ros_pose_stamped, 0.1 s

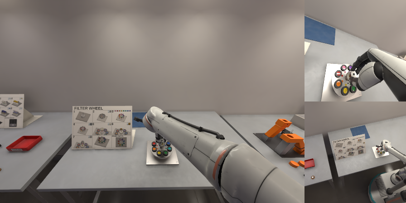R 483 81 118, 0 1 -100, 84 -54 0, 20, tips 23 45 176, 33 86 177, 8 86 177, -15 61 79, -31 60 72. Base. Camera 31 155 629, 88 -2 -47, -3 -100 0
pose: {position: {x: 0.4826, y: 0.0814, z: 0.1184}, orientation: {x: -0.876, y: -0.482, z: -0.001, w: 0.003}}
gripper: {position: 0.0202}
thumb: {thumb_x: 0.0226, thumb_y: 0.0449, thumb_z: 0.1762}
index: {index_x: 0.0332, index_y: 0.0865, index_z: 0.1771}
middle: {middle_x: 0.0084, middle_y: 0.0865, middle_z: 0.1770}
ring: {ring_x: -0.0146, ring_y: 0.0607, ring_z: 0.0794}
little: {little_x: -0.0314, little_y: 0.0597, little_z: 0.0720}
base: {forward: 0.0000, left: 0.0000, turn_left: 0.000}

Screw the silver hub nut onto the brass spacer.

pose: {position: {x: 0.4824, y: 0.0801, z: 0.1158}, orientation: {x: -0.955, y: -0.298, z: 0.007, w: -0.003}}
gripper: {position: 0.0051}
thumb: {thumb_x: 0.0236, thumb_y: 0.0614, thumb_z: 0.1719}
index: {index_x: 0.0312, index_y: 0.0756, index_z: 0.1735}
middle: {middle_x: 0.0086, middle_y: 0.0810, middle_z: 0.1751}
ring: {ring_x: -0.0148, ring_y: 0.0604, ring_z: 0.0797}
little: {little_x: -0.0307, little_y: 0.0593, little_z: 0.0723}
base: {forward: -0.0001, left: -0.0001, turn_left: 0.000}
